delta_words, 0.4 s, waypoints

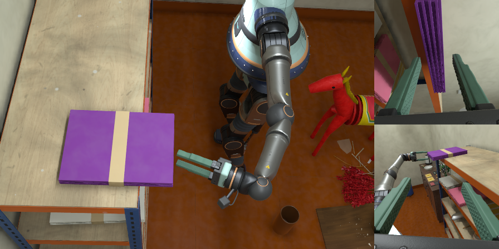R 184 932 1358, -27 7 -96, -93 21 28, 80. L 58 1073 550, -93 2 36, -2 -100 0, 49. Camera 1390, 6 85 53, 100 -7 0

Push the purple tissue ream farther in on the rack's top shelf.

R right 0 L right 9 up 30 away 31 tipnear 2 cw 8 tipright 5
